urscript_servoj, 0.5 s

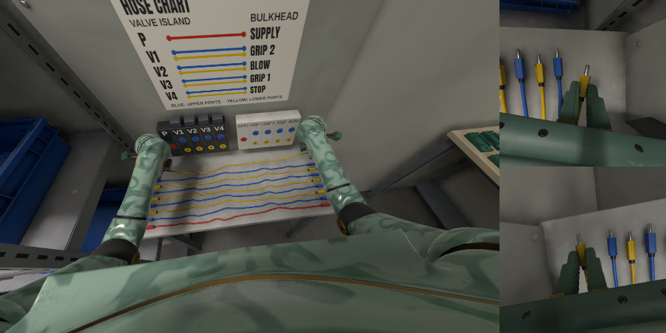R joints 23 10 -10 83 26 -111 128, 509 -325 60, 24 -36 -90, -97 -10 -22, 11. L joints 20 10 -12 88 27 -112 122, 495 309 56, 26 34 -91, 95 -25 17, 11. Torso joints 462. Base. Camera 102 -8 635, 53 -6 -84, -12 -99 0
servoj([0.4069, 0.1667, -0.1751, 1.4556, 0.4452, -1.9314, 2.2426]) # right
rq_move(229) # right
servoj([0.3561, 0.1756, -0.2098, 1.5307, 0.4791, -1.9501, 2.1356]) # left
rq_move(229) # left
set_torso([0.462])
set_base([0.000, 0.000, 0.0000])

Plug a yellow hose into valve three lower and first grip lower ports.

servoj([0.1377, 0.3197, -0.3285, 2.1269, 0.4685, -1.9598, 2.0668]) # right
rq_move(254) # right
servoj([0.1565, 0.3061, -0.3126, 2.1233, 0.5432, -2.0284, 1.9575]) # left
rq_move(255) # left
set_base([0.000, 0.000, 0.0001])
